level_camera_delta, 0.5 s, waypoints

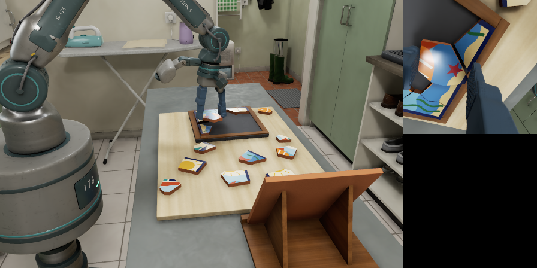R -10 428 1017, -17 98 -7, -92 -19 -35, 65. Base. Camera 1355, -1 44 90, 100 2 0

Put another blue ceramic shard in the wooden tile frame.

R501515498500498500494
